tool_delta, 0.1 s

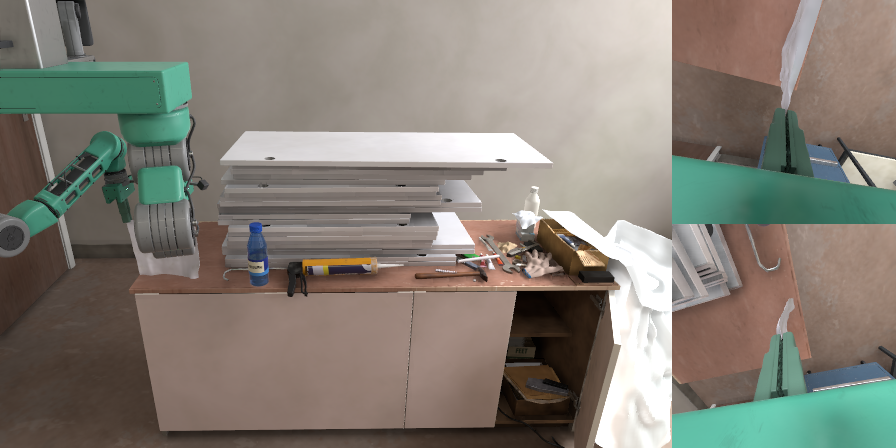R -462 607 1420, 7 100 0, 1 0 -100, 2. L -647 607 1418, 7 100 0, 1 0 -100, 1. Base. Camera 817, 0 39 92, 100 0 0

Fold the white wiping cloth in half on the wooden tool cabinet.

R500500500500500500503 L500500500500500500499 B500500500
